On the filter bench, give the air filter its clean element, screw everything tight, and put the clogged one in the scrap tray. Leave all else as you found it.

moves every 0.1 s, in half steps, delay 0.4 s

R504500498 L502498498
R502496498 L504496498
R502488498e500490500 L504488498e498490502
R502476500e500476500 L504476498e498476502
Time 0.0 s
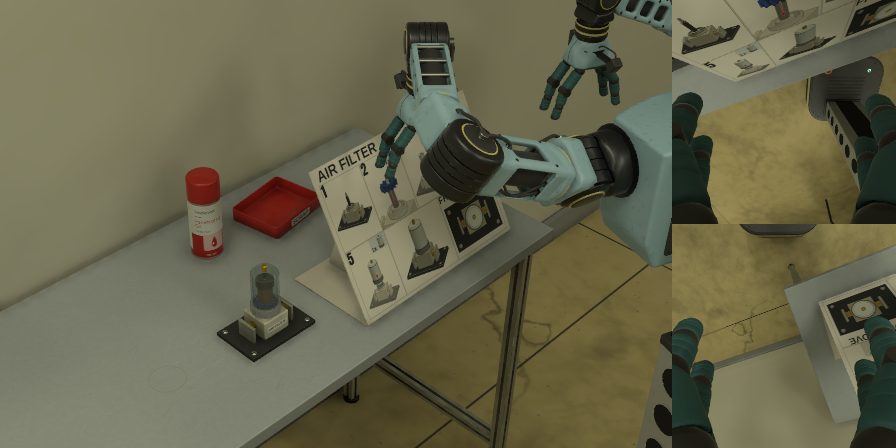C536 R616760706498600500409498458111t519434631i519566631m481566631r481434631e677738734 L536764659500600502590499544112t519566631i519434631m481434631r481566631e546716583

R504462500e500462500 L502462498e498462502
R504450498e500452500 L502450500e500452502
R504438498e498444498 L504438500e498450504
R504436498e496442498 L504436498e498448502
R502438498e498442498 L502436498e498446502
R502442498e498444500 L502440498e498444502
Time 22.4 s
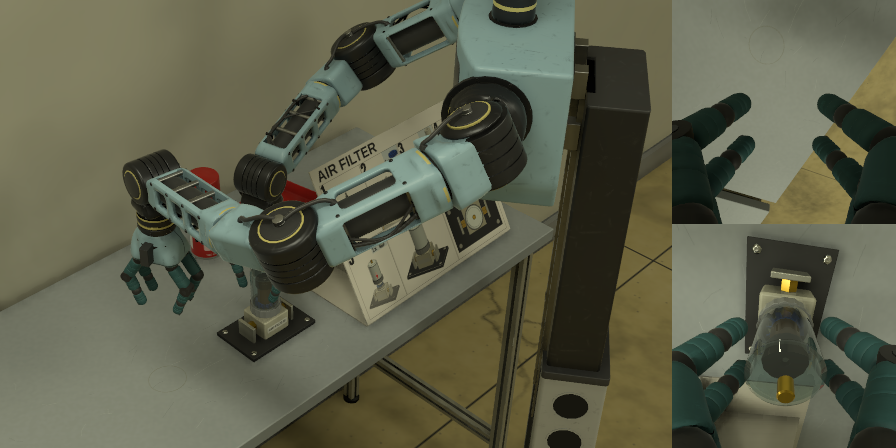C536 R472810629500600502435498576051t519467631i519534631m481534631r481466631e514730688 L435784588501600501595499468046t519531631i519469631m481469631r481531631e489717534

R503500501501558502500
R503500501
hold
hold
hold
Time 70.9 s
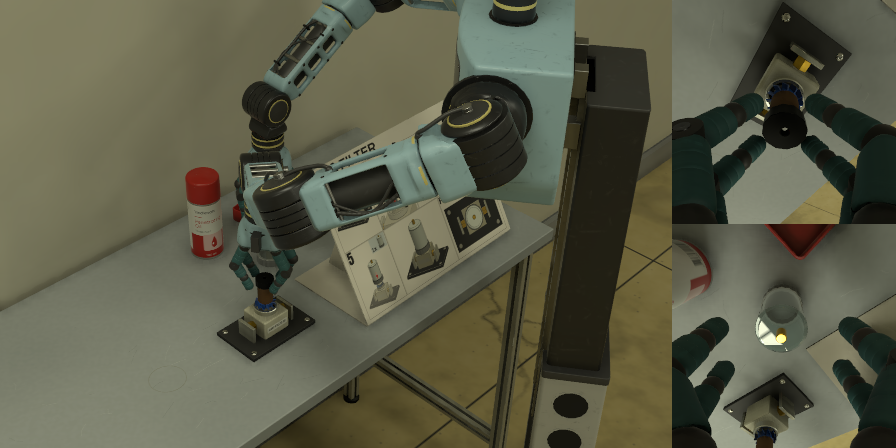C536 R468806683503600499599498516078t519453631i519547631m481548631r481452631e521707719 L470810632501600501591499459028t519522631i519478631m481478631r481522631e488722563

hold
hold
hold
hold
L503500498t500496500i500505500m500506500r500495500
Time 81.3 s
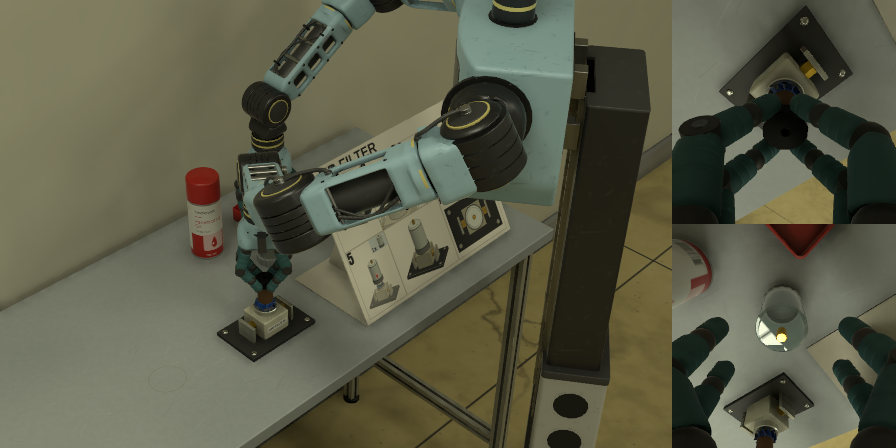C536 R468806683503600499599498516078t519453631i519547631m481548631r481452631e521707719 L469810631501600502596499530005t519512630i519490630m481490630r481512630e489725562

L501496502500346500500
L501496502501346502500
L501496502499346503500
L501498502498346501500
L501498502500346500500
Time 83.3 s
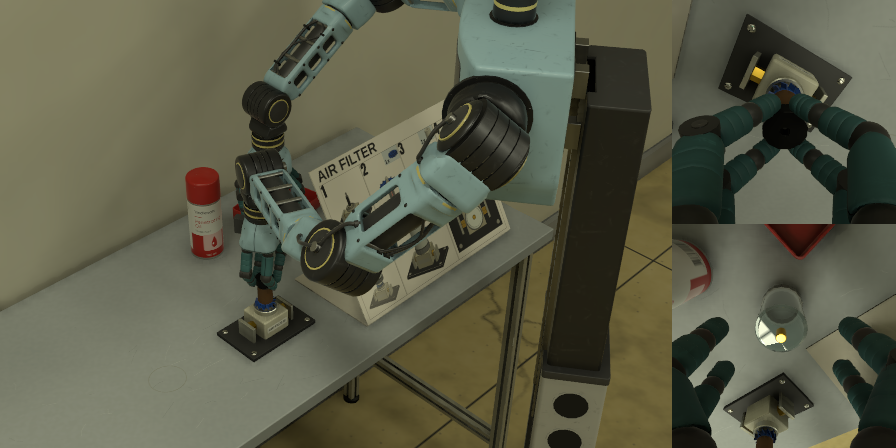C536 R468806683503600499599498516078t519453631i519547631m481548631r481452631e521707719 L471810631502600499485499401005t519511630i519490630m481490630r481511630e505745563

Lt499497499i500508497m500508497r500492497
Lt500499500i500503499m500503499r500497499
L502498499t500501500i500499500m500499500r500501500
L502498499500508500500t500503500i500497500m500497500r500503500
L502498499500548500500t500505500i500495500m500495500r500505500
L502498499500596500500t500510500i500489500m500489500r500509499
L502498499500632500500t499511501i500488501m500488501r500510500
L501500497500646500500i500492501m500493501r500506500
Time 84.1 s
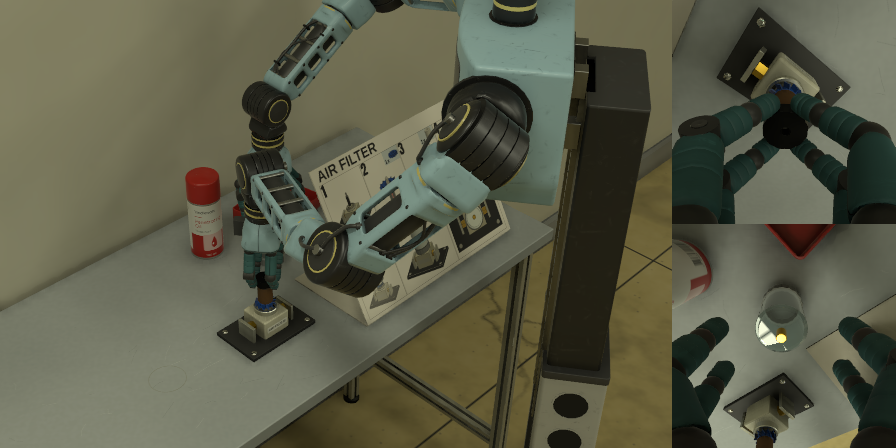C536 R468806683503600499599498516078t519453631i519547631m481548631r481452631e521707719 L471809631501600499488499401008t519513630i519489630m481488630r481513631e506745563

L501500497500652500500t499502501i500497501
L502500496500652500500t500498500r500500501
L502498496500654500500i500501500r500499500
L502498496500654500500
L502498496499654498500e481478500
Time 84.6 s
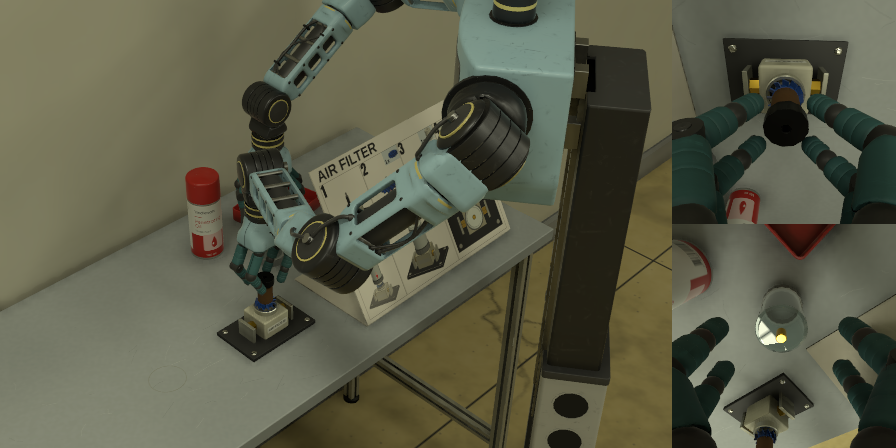C536 R468806683503600499599498516078t519453631i519547631m481548631r481452631e521707719 L471809631500600498418499443031t518525631i519477631m481478631r481523631e500741561

L502498499500654500500
L503498498500652500500
L501498497500654500500
L501498497500654500500
L501498497500654500500
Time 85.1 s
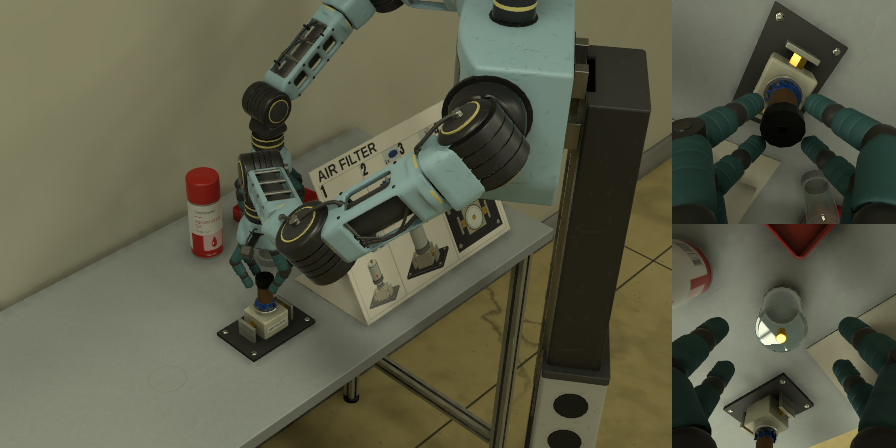C536 R468806683503600499599498516078t519453631i519547631m481548631r481452631e521707719 L471810630498600499412499547028t519522631i519478631m481478631r481522631e496735561

L502498496500652500500
L501498497500652500500
L501498497500654500500
L501498497500654500500
L501498497500654500500
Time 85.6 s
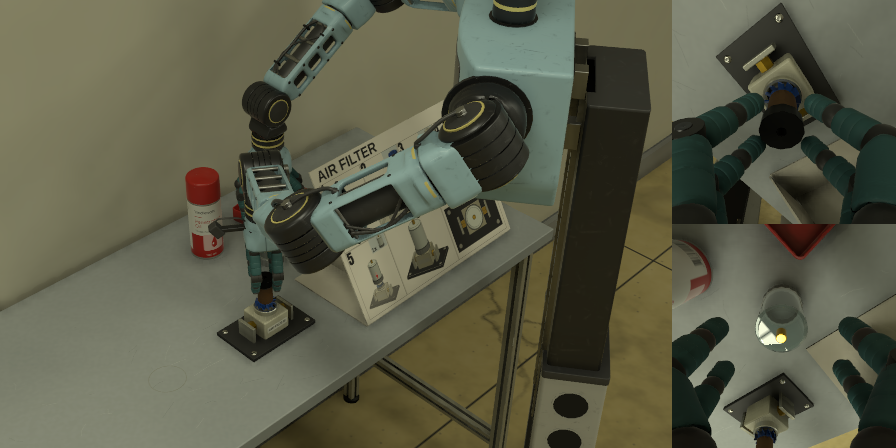C536 R468806683503600499599498516078t519453631i519547631m481548631r481452631e521707719 L470809630498600501502499600028t519522631i519478631m481478631r481522631e492730561

L502498499499654498500
L503498498499654498500
L502498499500654500500
L502498496502654499500
L502498496502654499500
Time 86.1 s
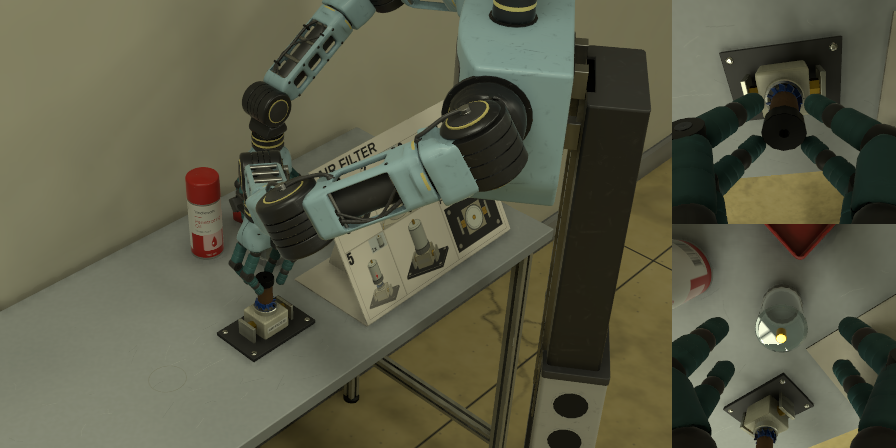C536 R468806683503600499599498516078t519453631i519547631m481548631r481452631e521707719 L469809631500600501590499544028t519522631i519478631m481478631r481522631e489725562

L502500496500654500500
L502500499500644500500
L502500499500604500500
L502498499500558500500
hold
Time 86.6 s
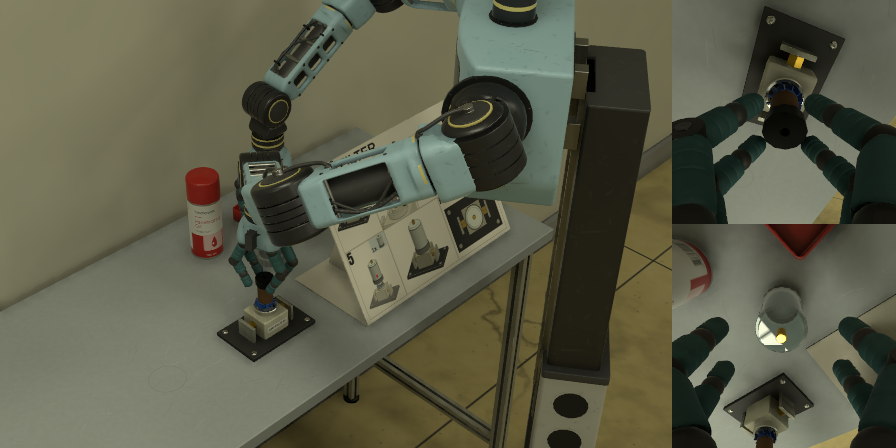C536 R468806683503600499599498516078t519453631i519547631m481548631r481452631e521707719 L470809632502600501580499440028t519522631i519478631m481478631r481522631e487721563

hold
hold
hold
Lt500496501i500506500m500505500r500496501
L502498496
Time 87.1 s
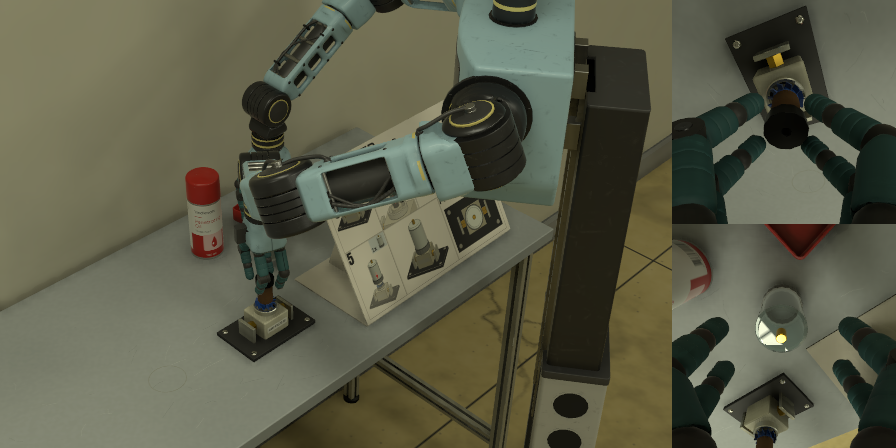C536 R468806683503600499599498516078t519453631i519547631m481548631r481452631e521707719 L471809632502600500544499410028t519522631i519478631m481478631r481522631e486719563

Lt500496500i500506500m500505500r500495500
L501498497498498501500t500494500i500506500m500505500r500494500
Lt500494500i500506500m500505500r500494500
Lt500495500i500506500m500505500r500494500
Lt500499500i500501500m500505500r500499500
Lm500505500
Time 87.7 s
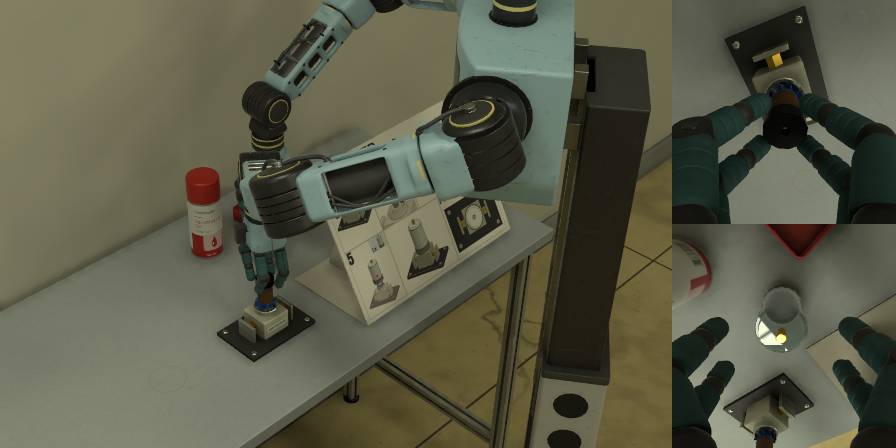C536 R468806683503600499599498516078t519453631i519547631m481548631r481452631e521707719 L471809632502600500545499410017t519517631i519484631m481483631r481517631e486719563

Li500500499m500503500r500500499
L502500496502492499500t500494498i500508497m500504498r500492497
L502500496502450499500t500491497i500513495m500508496r500487495
L502500496500404500500t500489496i500516494m500512494r500484494e508518495
L502498499500368500500
L502498499500354500500m500512495
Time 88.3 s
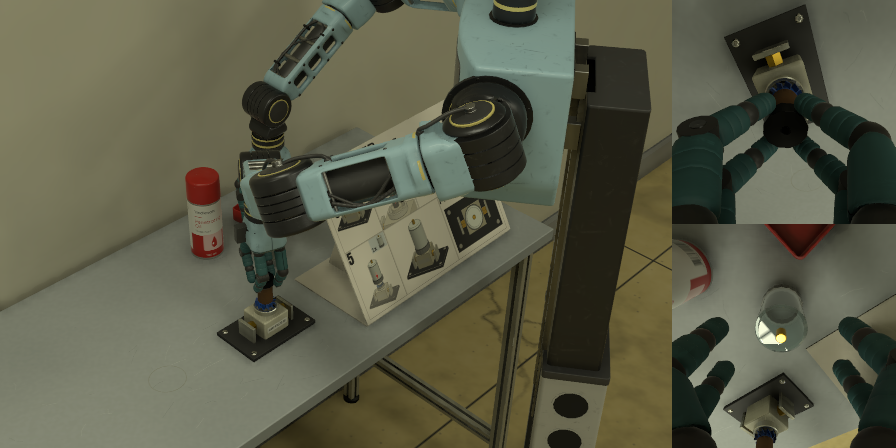C536 R468806683503600499599498516078t519453631i519547631m481548631r481452631e521707719 L471809632501600499545499411012t519515632i519486632m481488632r481515632e486719564

L502498499500348500500
L503498498500346500500
L503498498500346500500
L503498498501346502500
L502498499501346502500
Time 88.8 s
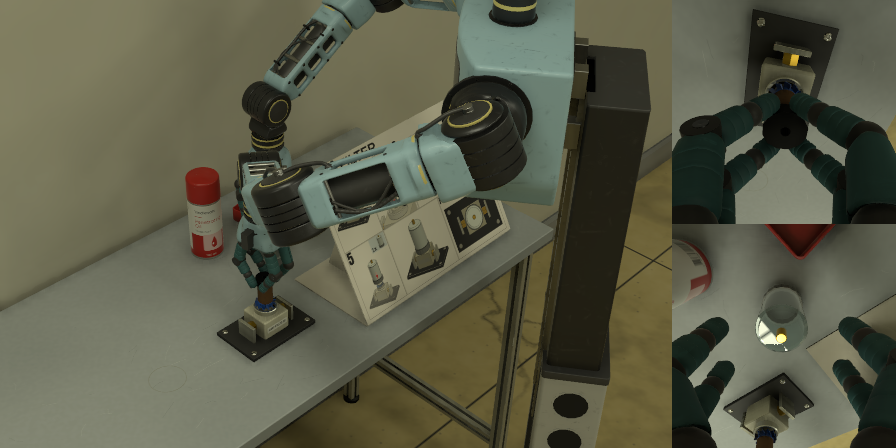C536 R468806683503600499599498516078t519453631i519547631m481548631r481452631e521707719 L470809632502600501594498465006t519512631i519490631m481490630r481512631e488723562

L502498499500346500500
L503498501500346500500
L502498499498346501500
L502498499498346501500
L502498499500346500500
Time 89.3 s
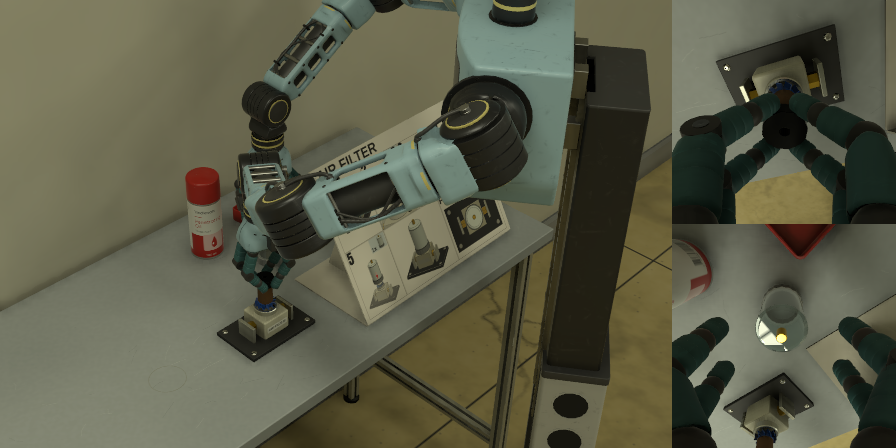C536 R468806683503600499599498516078t519453631i519547631m481548631r481452631e521707719 L469809631500600502574499567005t519511631i519489631m481490631r481511631e490727561

L502498499500346500500e519530500
L502498499500346500500
L502500499500346500500
L502500499498346501500
L502500499498348501500
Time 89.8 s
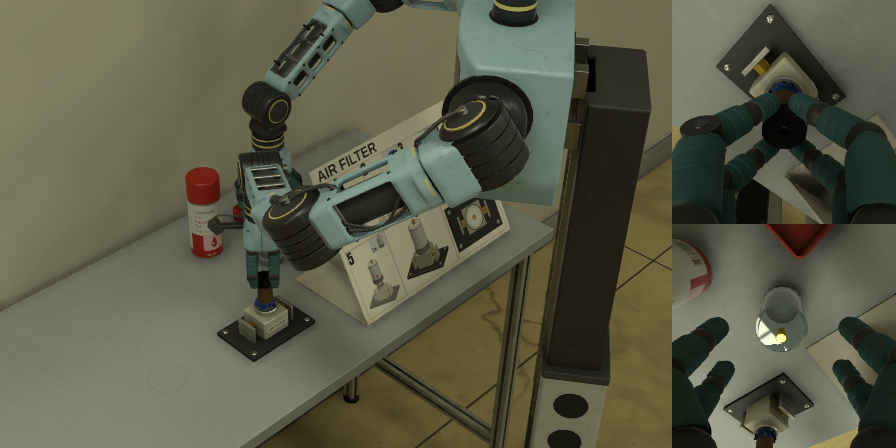C536 R468806683503600499599498516078t519453631i519547631m481548631r481452631e521707719 L470809630499600501473499596005t519511630i519489631m481490631r481511631e493731560

L502500499498348501500
L502498499500346500500
L502498499500346500500
L502496499500346500500
L502496499500346500500
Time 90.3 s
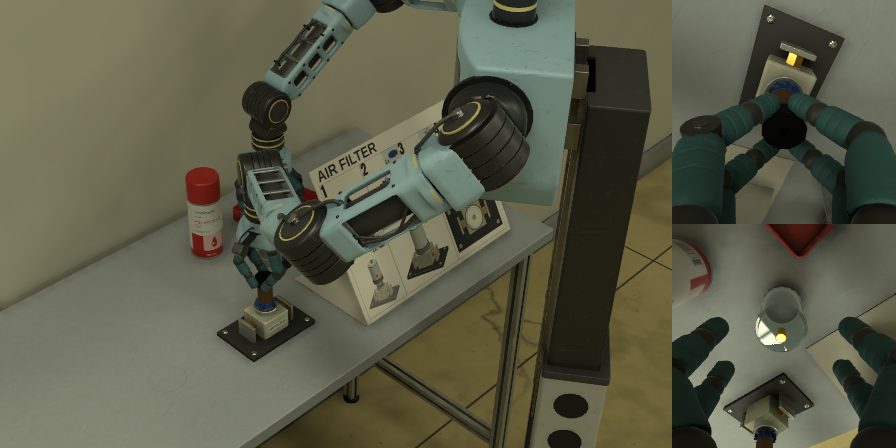C536 R468806683503600499599498516078t519453631i519547631m481548631r481452631e521707719 L471809630499600499402499520005t519511630i519489631m481490631r481511631e497737560

L502494496498346501500e534530512
L502494496498354501500
L503490498500396500500
L503488498501442502500
L502488499
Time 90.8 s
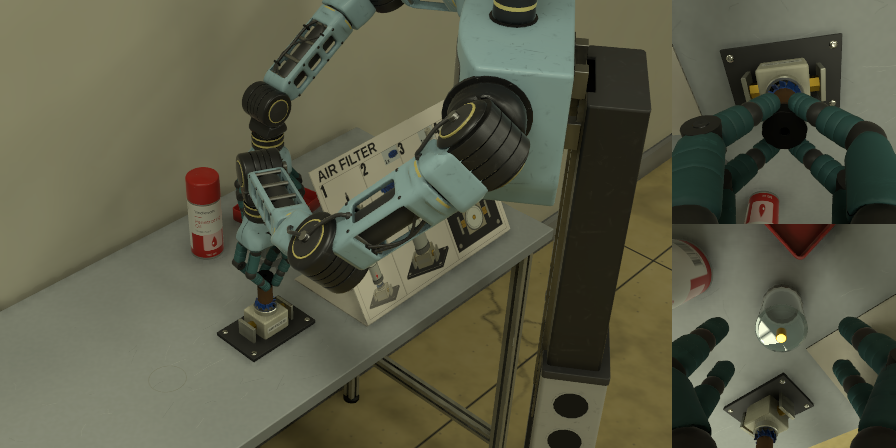C536 R468806683503600499599498516078t519453631i519547631m481548631r481452631e521707719 L471809631501600498437499422005t519511630i519489631m481490631r481511631e502742562

Lt499495498i501511495m501510495r501490496
L501496497t499496498i501509496m501508496r501492497
Li501509496m501508496r501492497
Li501509496m501508496r501492497
Li501509496m501508497r501492497
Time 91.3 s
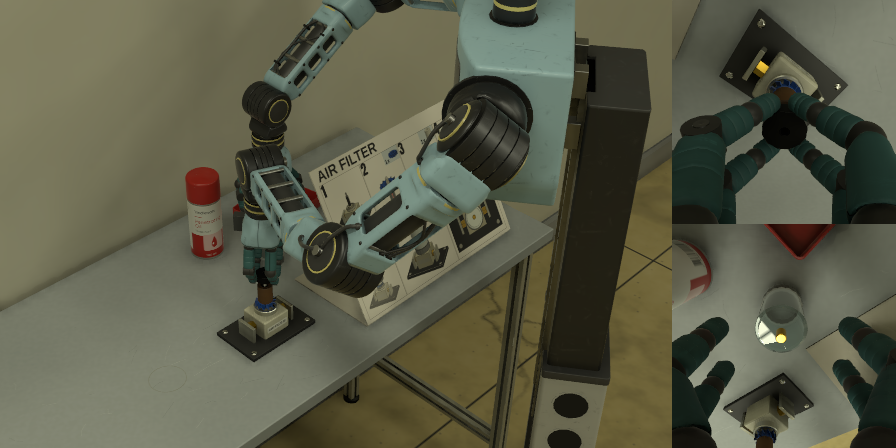C536 R468806683503600499599498516078t519453631i519547631m481548631r481452631e521707719 L471807631501600499490499401005t519511630i519490631m481490631r481511631e505745562

Rt500512500i500488500m500488500r500513500 L502492499
L501482497
R502496485500504500500t500512500i500488500m500488500r500513500 L496472490
R501490464500508500500t500503500i500495500m500495500r500506500 L485464476
R501482431500514500500t500515497i500478496m500478496r500523496 L467464455
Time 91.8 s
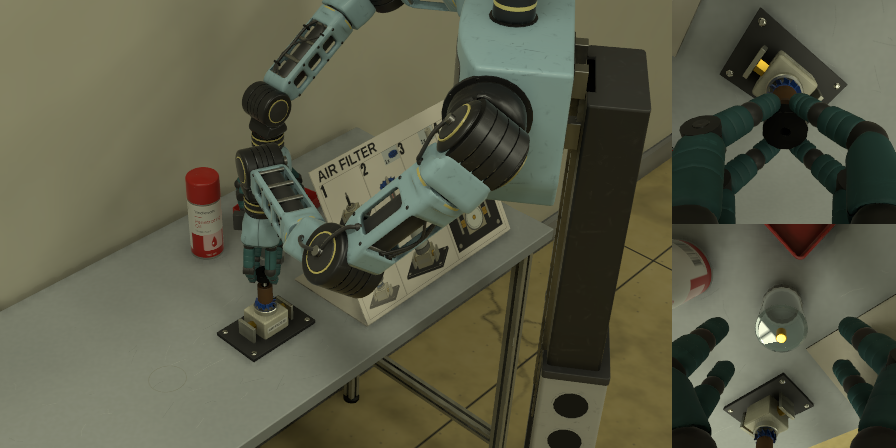C536 R468806683503600499599498516074t519455631i519546631m481546631r481453631e521707719 L471806631501600499490499401005t519511630i519490631m481490630r481512631e505745562

R498474397501522502500t500505499i500493499m500493499r500507499 L444474427
R497468369501528502500t500515497i500478495m500478495r500521495e453498442 L425486405
R497464355500530500500t500494501i500508501m500507501r500492501e448498429 L415496393
R500464348500532500500r500491502e448500419 L412504388
R502466347500532500500e453508411 L411510386
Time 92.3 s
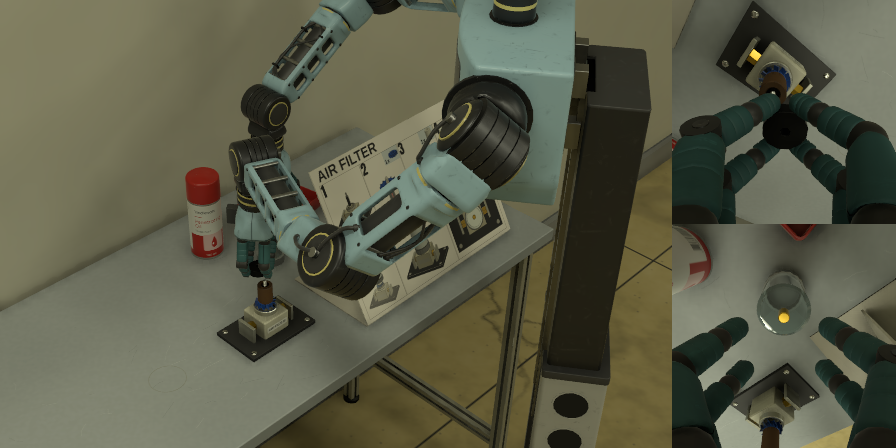C536 R468804674502600499600498509035t519473630i519525630m481525630r481475629e518707716 L466800626501600499490499401005t519511630i519490631m481490630r481511631e503743557

R504474350500532500500e458512404 L413510389498500501500
R506484356498530501500e463514400 L418510393i501509497m501508497r501491497
R505500378498526501500 L428508406t499495498i501510496m501509496r501490496
R505516411498518501500 L443506425t499494498i501512495m501511495r501489495
R504522447498512501500 L463504450t499493498i501513495m501512495r501487495
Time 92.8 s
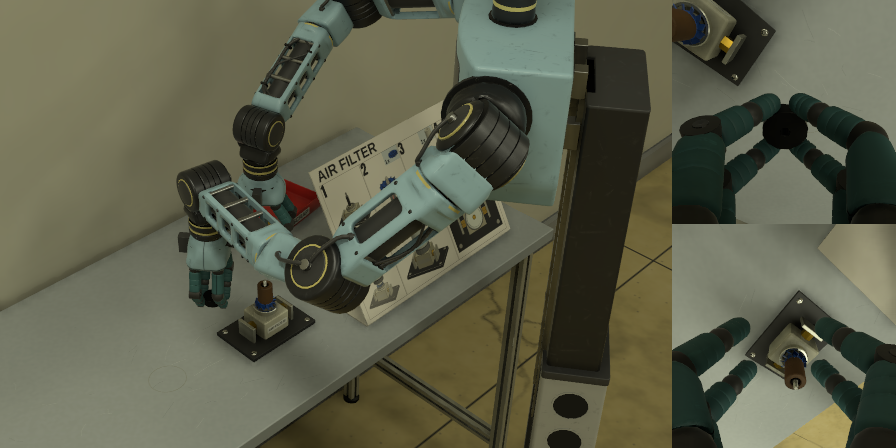C536 R467798644502600499599498486047t519468631i519532631m481531631r481469631e508708699 L448801603502600499490499401005t519511630i519490631m481490630r481511631e499739547

R505516475 L481500474i501513495m501512495r501488495
Lt499496499i501509497m501508497r501492497
Li501508496m501507497r501492497
Li501509496m501507497r501492497
Lt499495498i501509496m501507497r501491497
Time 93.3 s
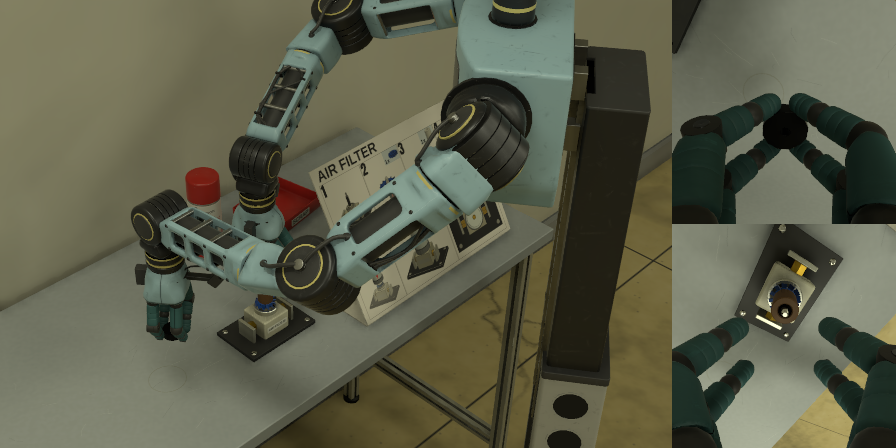C536 R468800627502600499596498473049t519467631i519532631m481532631r481468631e505712686 L436803589501600499490499401005t519511631i519490631m481491630r481511631e497736543

Li501509497m501508497r501491497
Li501509497m501508497r501491497
R502498503 L504498502i501509496m501508496r501491496
R503500505 Li501509496m501508496r501491496
Li502509496m501508496r502491496
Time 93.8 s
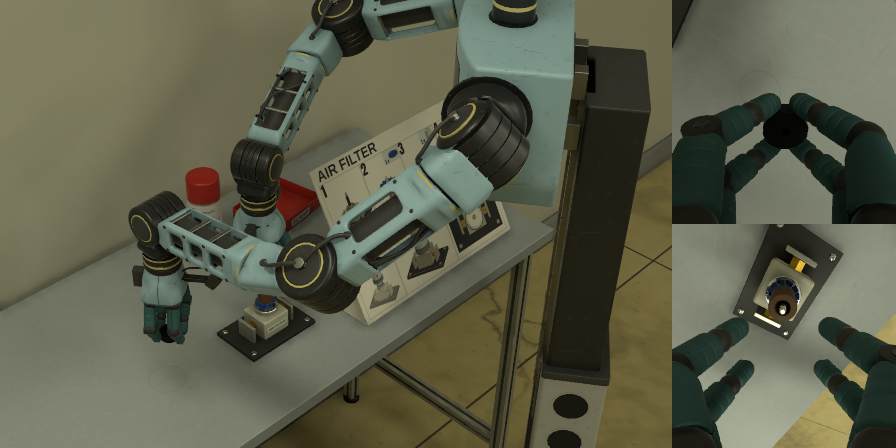C536 R468800626501600498596498473049t519467631i519532631m481532631r481468631e505712685 L436803588501600499490499401005t519511631i519490631m481490630r481512631e497736543

L504498502i502509496m502508497r502491497
Li502509496m502508497r502491497
Li502509496m502508497r502491497
Li502509496m502508497r502491496
R503500501 Li502509496m502508496r502491496
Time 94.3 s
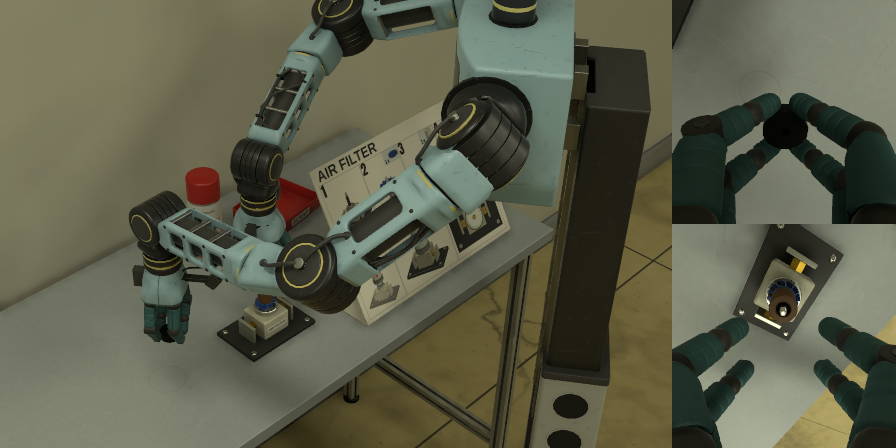C536 R468800627501600498596498473049t519467631i519532631m481532631r481468631e505712686 L436803589501600499490499401005t519511631i519490631m481490630r481511631e497736543

R503514501 Li502509496m502508496r502491496
R503530501 Li502509496m502508496r502491496
R503548501 Li502509497m502507497r502491497
R503556501 Li502509497m502507497r502491497
R503552501500500500500 Li502509496m502507497r502491497
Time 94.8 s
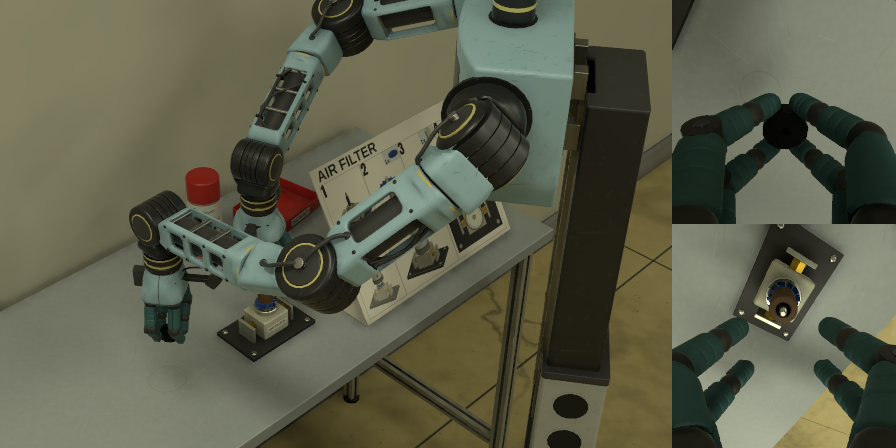C536 R468801627501600498596498473049t519467631i519532631m481532631r481468631e505712686 L436803589501600499490499401005t519511631i519490631m481490630r481511631e497736543

R502542499 Li502509496m502507497r502491496
R502526499 Li502509496m502507497r502491496
Li502509496m502507497r502491496
Li502509496m502508497r502491497
Li502509496m502508497r502492497
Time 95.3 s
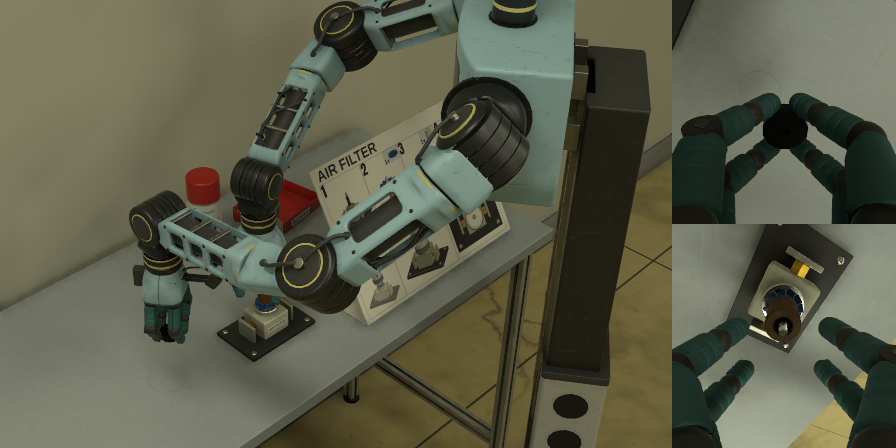C536 R468811627502600498596498473049t519467631i519532631m481532631r481468631e506718682 L436803589501600499490499401005t519511631i519490631m481490630r481511631e497736543

Li502509496m502508497r502492497
Li502509496m502507497r502491496
Rt500512500i500488500m500488500r500512500 Li502509496m502507497r502491496
R502498503 Li502509496m502507497r502491496
Rt500512500i500488500m500488500r500512500 Li502509497m502507497r502491497
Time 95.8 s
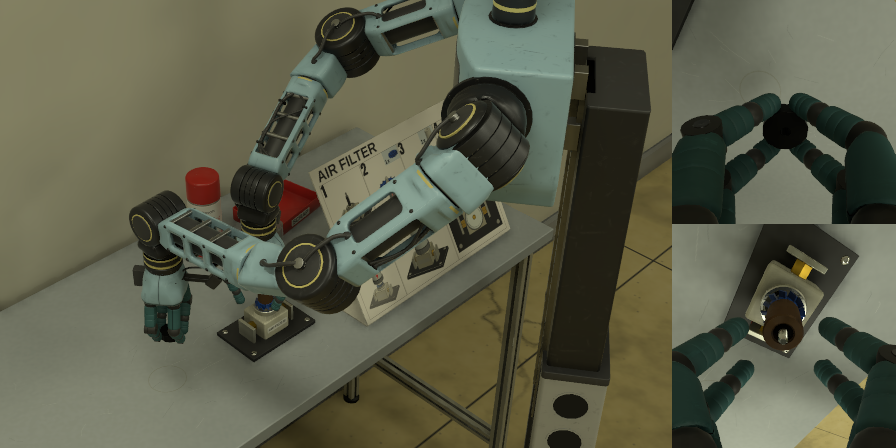C536 R468813627502600498596498473049t519467631i519532631m481532631r481468631e506719681 L436803589501600499490499401005t519511631i519490631m481490630r481512631e497736543

Rt500501500i500498500m500498500r500503500 Li502509496m502507497r502491497
R504498502500498500500t500505499i500492498m500492498r500508498 Li502509496m502507497r502491497
Rt500501500i500498500m500499500r500502500 Li502509496m502507497r502491496
Rt500506499i500492498m500492498r500508498 Li502509496m502507497r502491496
Rt500508497i500487496m500489496r500512496 Li502509496m502507497r502491496
R501498502t500510496i500484494m500486495r500514494 Li502509497m502507497r502491497
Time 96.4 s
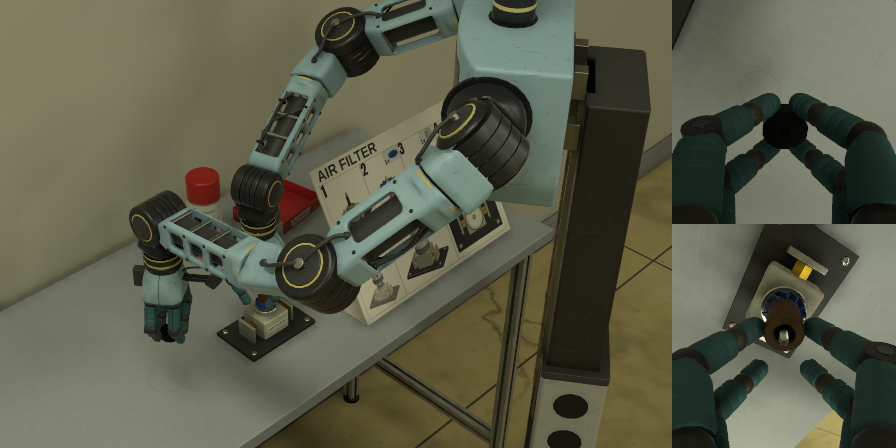C536 R468813627502600498596498473026t519479631i519521631m481521631r481480631e506719681 L436803589501600499490499401005t519511631i519490631m481490630r481511631e497736543

Rr500510496 Li502509497m502507497r502492497
R503488501t500510497i500483494m500493498r500507498 Li502509496m502507497r502492497
R503472501r500504499 Li502509496m502507497r502491497
R501450502m500497499e491468515 Li502509496m502507497r502491497
R503428501 Li502509496m502507497r502491496
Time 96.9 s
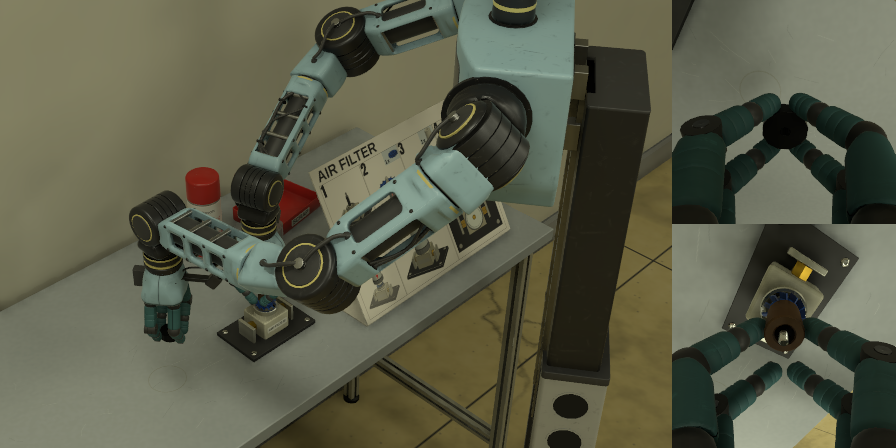C536 R468813627502600498597498474021t519481630i519519630m481507627r481493626e507719681 L436803589501600499490499401005t519511631i519490631m481490630r481511631e497736543

R503422512 Li502509496m502507497r502491496
R503430531 Li502509496m502507497r502491496
R505448563 Li502509496m502507497r502491497
R506468603 Li502509496m502507497r502491497
R507486633e533474600 Li502509496m502507497r502491497
